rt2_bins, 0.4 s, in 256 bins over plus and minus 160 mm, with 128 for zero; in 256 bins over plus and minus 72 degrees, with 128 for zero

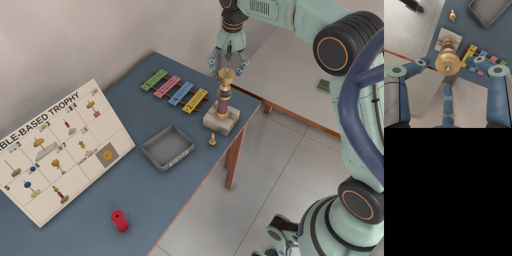R 493 -176 296, 0 0 -100, 100 -6 0, 72, tips 0 -44 147, 38 22 146, -38 22 146. Base. Camera 131 526 976, 36 -49 -79, -81 -59 0

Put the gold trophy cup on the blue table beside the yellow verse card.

0 128 128 105 128 128 128 155 128 135 128 122 125 128 134 125 128 128 128 128
